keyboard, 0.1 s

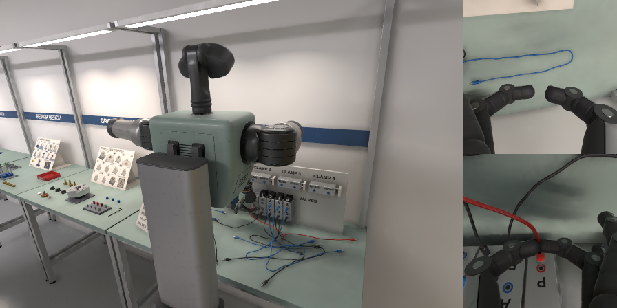R 67 711 1193, 12 97 23, -90 1 44, 0, tips 0 -9 130, 23 76 145, 0 5 132, -23 76 145. L -344 591 1381, 5 100 4, -67 0 75, 11, tips 0 15 129, 23 -101 130, 0 -14 131, -23 -101 130. Base. Camera 793, -2 31 95, 100 5 0

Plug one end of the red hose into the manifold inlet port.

R> d1 w2
